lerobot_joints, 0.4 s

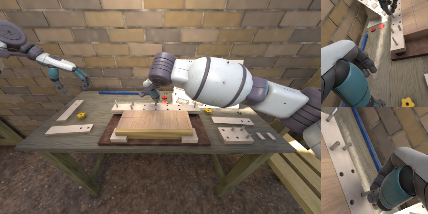R joints 121 24 -79 111 47 -79 38, 748 113 110, 30 -18 -94, 73 68 10, 0, tips 23 47 153, 25 69 154, 9 55 78. L joints 107 78 -52 90 111 -82 -42, 690 529 175, 1 0 -100, -57 82 0, 68, tips 21 -14 153, 29 -102 155, 6 -102 155. Torso joints 285. Camera 262 13 428, 79 12 -60, 15 -99 0
{"right_j1.pos": 121.0, "right_j2.pos": 23.8, "right_j3.pos": -79.1, "right_j4.pos": 110.7, "right_j5.pos": 47.0, "right_j6.pos": -79.5, "right_j7.pos": 37.9, "right_grip.pos": 0, "right_thumb_x.pos": 22.9, "right_thumb_y.pos": 47.2, "right_thumb_z.pos": 152.6, "right_index_x.pos": 24.8, "right_index_y.pos": 68.7, "right_index_z.pos": 154.4, "right_middle_x.pos": 9.0, "right_middle_y.pos": 55.4, "right_middle_z.pos": 78.5, "left_j1.pos": 106.7, "left_j2.pos": 78.2, "left_j3.pos": -51.6, "left_j4.pos": 90.4, "left_j5.pos": 111.1, "left_j6.pos": -82.1, "left_j7.pos": -42.3, "left_grip.pos": 57, "left_thumb_x.pos": 21.4, "left_thumb_y.pos": -13.7, "left_thumb_z.pos": 153.0, "left_index_x.pos": 29.5, "left_index_y.pos": -102.3, "left_index_z.pos": 155.0, "left_middle_x.pos": 5.8, "left_middle_y.pos": -102.2, "left_middle_z.pos": 154.6, "t1.pos": 284.8}

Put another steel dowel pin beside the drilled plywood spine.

{"right_j1.pos": 120.6, "right_j2.pos": 23.8, "right_j3.pos": -79.3, "right_j4.pos": 110.8, "right_j5.pos": 46.5, "right_j6.pos": -79.3, "right_j7.pos": 38.0, "right_grip.pos": 0, "right_thumb_x.pos": 26.0, "right_thumb_y.pos": 63.7, "right_thumb_z.pos": 146.8, "right_index_x.pos": 27.5, "right_index_y.pos": 52.2, "right_index_z.pos": 148.1, "right_middle_x.pos": 9.0, "right_middle_y.pos": 55.5, "right_middle_z.pos": 79.3, "left_j1.pos": 106.7, "left_j2.pos": 78.2, "left_j3.pos": -51.6, "left_j4.pos": 90.4, "left_j5.pos": 111.1, "left_j6.pos": -82.1, "left_j7.pos": -42.3, "left_grip.pos": 57, "left_thumb_x.pos": 21.5, "left_thumb_y.pos": -13.1, "left_thumb_z.pos": 153.1, "left_index_x.pos": 29.4, "left_index_y.pos": -102.3, "left_index_z.pos": 155.0, "left_middle_x.pos": 5.9, "left_middle_y.pos": -102.4, "left_middle_z.pos": 154.7, "t1.pos": 284.8}
